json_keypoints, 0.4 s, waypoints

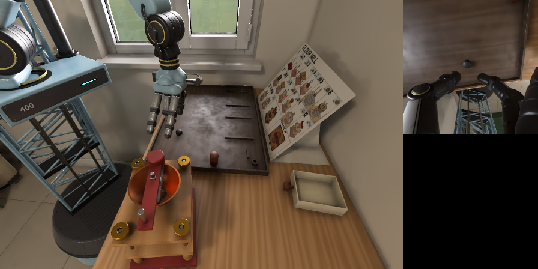R 489 262 957, 1 -3 -100, 30 -95 3, 33, tips 0 -32 175, 30 123 158, 0 24 177, -30 125 157. Camera 912 -141 1364, -46 60 -66, 81 59 -3
{"arm": {"points": [488.3, 265.1, 1076.9, 481.3, 286.9, 956.2, 497.0, 236.1, 957.8], "thumb": [0.0, -32.2, 175.3], "index": [30.3, 123.3, 158.3], "middle": [0.0, 24.3, 177.0], "ring": [-30.3, 124.9, 156.9]}}

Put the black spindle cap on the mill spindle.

{"arm": {"points": [483.6, 270.1, 1033.7, 475.7, 294.4, 912.9, 493.6, 238.8, 914.6], "thumb": [0.0, -31.8, 175.7], "index": [30.3, 125.0, 156.7], "middle": [0.0, 29.9, 177.8], "ring": [-30.3, 124.2, 156.4]}}
